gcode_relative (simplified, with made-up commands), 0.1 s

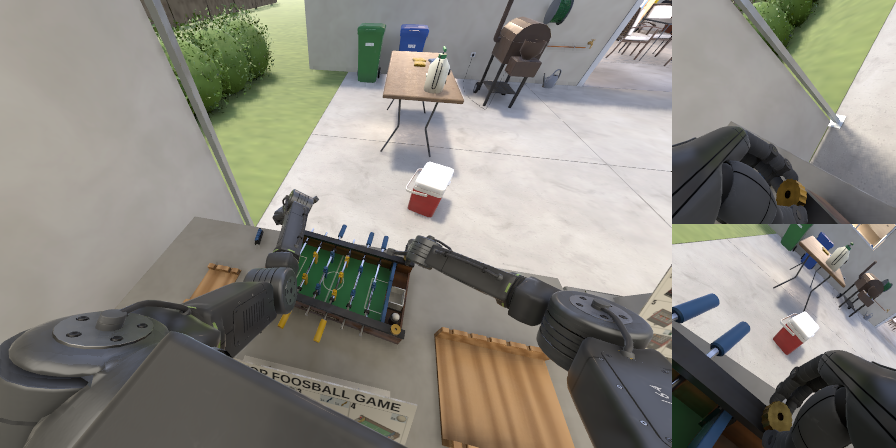R 603 -46 101, -1 0 -100, 100 1 -1, 18, tips 11 24 104, 21 55 105, 5 54 106, -8 34 51, -17 33 46. L 590 404 103, 0 0 -100, -27 -96 0, 18, tips 12 -23 105, 20 -54 106, 5 -54 105, -8 -33 49, -18 -33 45. Base. Camera 129 28 747, 62 24 -75, 36 -93 0

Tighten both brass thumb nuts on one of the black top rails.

T1 G91 G1 X0.1 Y-1.1 Z0.1 A0.0 B-0.4 C-10.8 S2.7
T1 M100 (ring) -0.9 -0.1 -1.6
T1 M100 (little) 0.1 -0.1 -1.0
T2 G91 G1 X-0.3 Y0.1 Z-0.6 A-0.1 B0.3 C-1.7 S3.4
T2 M100 (thumb) 1.0 -1.2 -1.1
T2 M100 (ring) -0.9 -0.9 -1.7
T2 M100 (little) -0.4 -1.0 -0.7
